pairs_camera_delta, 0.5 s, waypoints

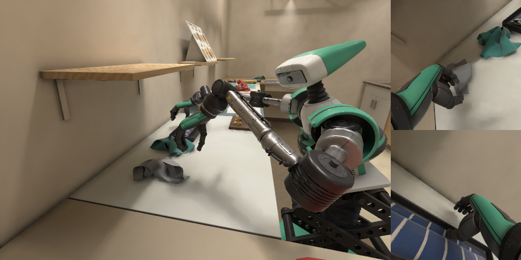R -94 -56 1231, -25 89 38, -93 -32 15, 56, tips 15 11 124, 21 83 125, 4 83 125, -12 83 122, -27 85 109. L -11 56 729, 0 94 33, 97 8 -24, 32, tips 15 -23 124, 21 -70 125, 4 -70 125, -13 -70 121, -28 -73 109. Base. Camera 406, 0 -94 -33

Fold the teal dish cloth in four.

R: position x=+13 y=-23 z=-20 rotation rx=+0.0 ry=-0.9 rz=-1.1 grip=-1 thumb thumb_x=+0 thumb_y=-1 thumb_z=+0 index index_x=+0 index_y=+0 index_z=+0 middle middle_x=+0 middle_y=+0 middle_z=+0 ring ring_x=+0 ring_y=+0 ring_z=+0 little little_x=+0 little_y=-1 little_z=-1 | L: position x=+0 y=+0 z=+0 grip=+1 thumb thumb_x=+0 thumb_y=+0 thumb_z=+0 index index_x=+0 index_y=+0 index_z=+0 middle middle_x=+0 middle_y=+0 middle_z=+0 ring ring_x=+0 ring_y=+0 ring_z=+0 little little_x=+0 little_y=+1 little_z=+0 | base forward=+0 left=+0 turn_left=+0.0
